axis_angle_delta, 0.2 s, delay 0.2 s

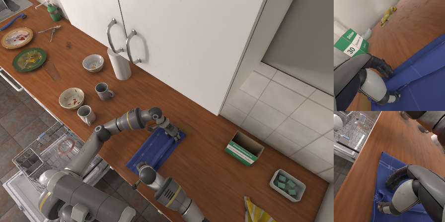R 547 -7 21, -4 -14 -99, 34 93 -14, 36, tips 12 15 104, 20 63 105, 5 63 105, -8 34 55, -18 33 50. L 803 -6 20, 1 -12 -99, -11 99 -13, 35, tips 12 -16 104, 20 -63 106, 5 -64 105, -8 -33 55, -18 -33 50. Camera 430 -287 1125, 39 33 -86, 63 -78 -2

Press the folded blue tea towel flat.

right position: -0.1 -0.9 0.0; rotation: 0.26 0.20 -0.94 0.7; gripper: 3.6; thumb: 0.0 0.0 0.0; index: 0.0 0.0 0.0; middle: 0.0 0.1 0.0; ring: 0.0 0.0 0.0; little: 0.0 0.0 0.0
left position: 0.0 -0.9 0.0; gripper: 3.5; thumb: 0.0 0.0 0.0; index: 0.0 0.0 0.0; middle: 0.0 0.0 0.0; ring: 0.0 0.0 0.0; little: 0.0 0.0 0.0
